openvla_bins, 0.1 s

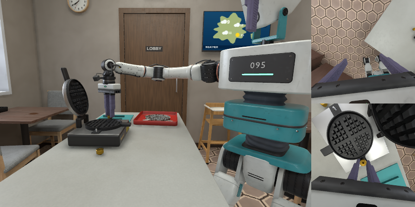R -243 60 917, -1 99 15, -81 -9 58, 25. L 223 -137 264, -1 99 15, -67 -12 73, 128. Base. Camera 290, 1 -99 -15

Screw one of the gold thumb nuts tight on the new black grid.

128 128 128 128 128 128 78 128 128 128 128 128 128 255 128 128 128
